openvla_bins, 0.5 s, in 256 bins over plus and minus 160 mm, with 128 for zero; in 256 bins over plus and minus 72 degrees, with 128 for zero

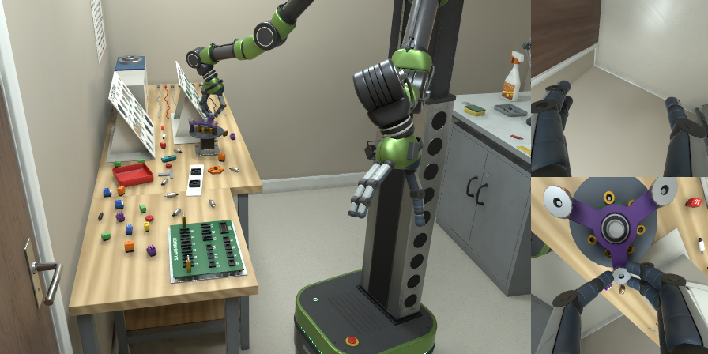R -220 -266 2173, -7 89 46, -94 -22 28, 15, tips 0 -16 144, 12 17 146, -12 16 146. L 228 68 952, -16 99 -3, 87 15 46, 126, tips 0 75 145, 12 -74 147, -12 -74 147. Base. Camera 1654, 1 -90 -43

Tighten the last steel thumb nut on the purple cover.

128 128 127 127 168 147 1 128 128 128 128 128 128 128 128 128 128 128 128 128 128 128 255 128 128 128 128 128 128 128 128 128 128 128 128
